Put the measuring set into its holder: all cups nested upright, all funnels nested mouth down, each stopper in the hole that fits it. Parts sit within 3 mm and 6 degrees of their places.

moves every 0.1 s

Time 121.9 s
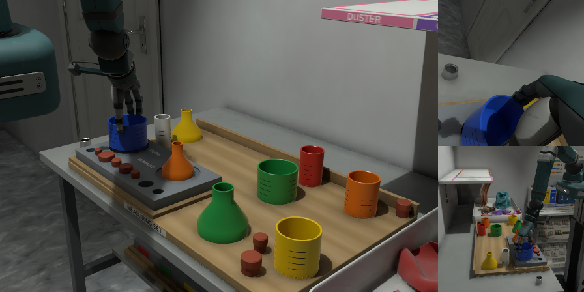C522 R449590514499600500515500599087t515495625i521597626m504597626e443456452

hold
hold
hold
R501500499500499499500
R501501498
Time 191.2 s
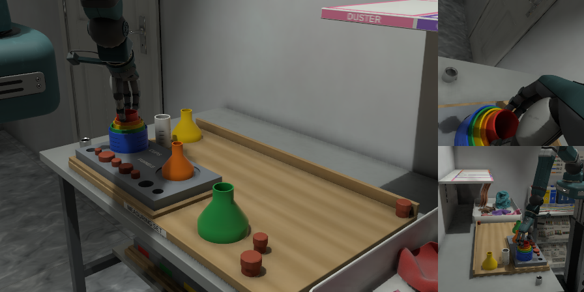C522 R449585514501600498512501599044t515515624i521573626m504573625e443452449

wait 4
Rt501514498
R500500500499500500500t500506499i500497499m500497499
Rt500499500i500501500m500501500
Rt500498500i500503500m500503500
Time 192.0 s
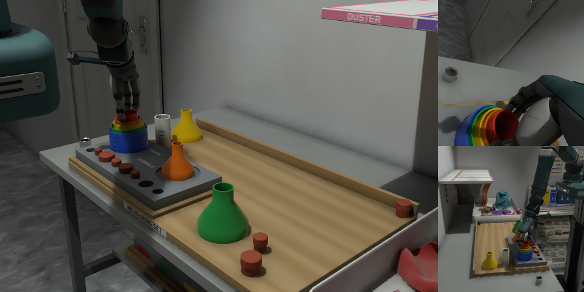C522 R449585514501600498512502599046t515513624i521574625m504574625e443452449

Rt500496500i500505500m500505500
Rt500494500i500510500m500510500
Rt500496500i500508500
Rt500499500i500504500m500505500
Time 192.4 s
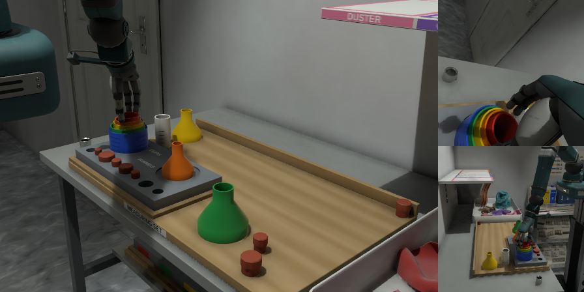C522 R449585514501600498512502599060t515508624i521583626m504583625e443452449

Rt500502500m500501500
R500499499
hold
R500497500
R499494500
